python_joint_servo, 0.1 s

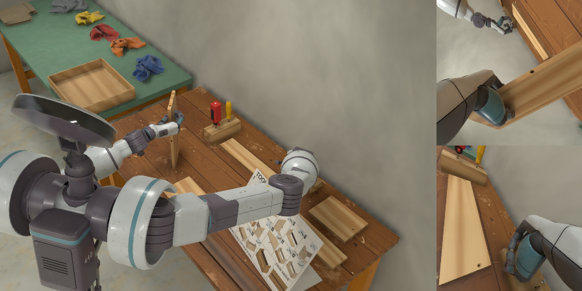R joints 79 42 -91 45 100 -24 -16, 896 -478 30, 7 0 -100, 98 19 7, 0, tips 24 45 133, 27 69 135, 9 55 82. L joints 46 31 -44 98 -14 -20 -33, 857 89 275, 98 20 -3, -20 98 -1, 8, tips 21 -44 153, 29 -72 155, 6 -73 154. Torso joints 540. Base. Camera -617 -596 1500, 72 23 -66, 29 -96 -1
right.servo_j([1.372, 0.736, -1.587, 0.784, 1.752, -0.424, -0.284])
right.gripper.move(0.000)
right.move_thumb(0.024, 0.045, 0.133)
right.move_index(0.027, 0.069, 0.135)
right.move_middle(0.009, 0.055, 0.082)
left.servo_j([0.796, 0.536, -0.770, 1.706, -0.236, -0.353, -0.571])
left.gripper.move(0.008)
left.move_thumb(0.021, -0.044, 0.153)
left.move_index(0.029, -0.072, 0.155)
left.move_middle(0.006, -0.073, 0.154)
torso.move(0.540)
base.move(0.000, 0.000, 0.000)

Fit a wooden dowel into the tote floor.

right.servo_j([1.371, 0.735, -1.586, 0.782, 1.753, -0.424, -0.286])
right.move_thumb(0.024, 0.048, 0.132)
right.move_index(0.028, 0.066, 0.134)
left.servo_j([0.795, 0.535, -0.769, 1.705, -0.237, -0.351, -0.571])
left.gripper.move(0.000)
left.move_thumb(0.029, -0.088, 0.130)
left.move_index(0.029, -0.037, 0.136)
left.move_middle(0.006, -0.057, 0.145)
